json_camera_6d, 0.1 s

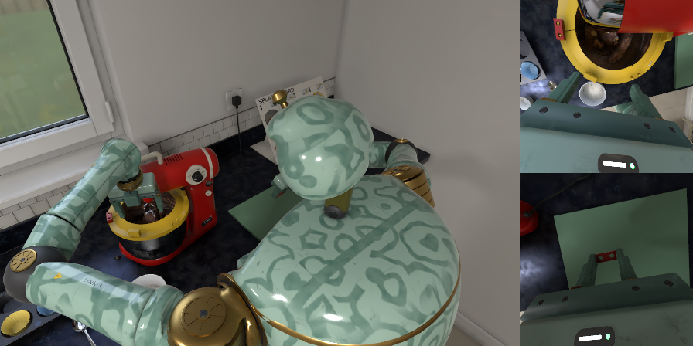R 69 69 1204, -29 54 79, 72 -42 55, 35. L -321 100 912, -4 66 75, 98 -14 17, 90. Base. Camera 899, 0 -79 -61
{"right": {"position": [0.069, 0.069, 1.204], "rotation": [-0.627, -0.729, 0.274, 0.724, -0.417, 0.549], "gripper": 0.035}, "left": {"position": [-0.321, 0.100, 0.912], "rotation": [-0.215, -0.739, 0.639, 0.976, -0.136, 0.171], "gripper": 0.090}, "base": [0.000, 0.000, 0.000]}

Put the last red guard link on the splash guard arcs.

{"right": {"position": [0.033, 0.095, 1.151], "rotation": [-0.650, -0.715, 0.259, 0.701, -0.430, 0.569], "gripper": 0.000}, "left": {"position": [-0.345, 0.098, 0.901], "rotation": [0.012, -0.759, 0.651, 1.000, 0.010, -0.007], "gripper": 0.090}, "base": [0.000, 0.000, 0.000]}
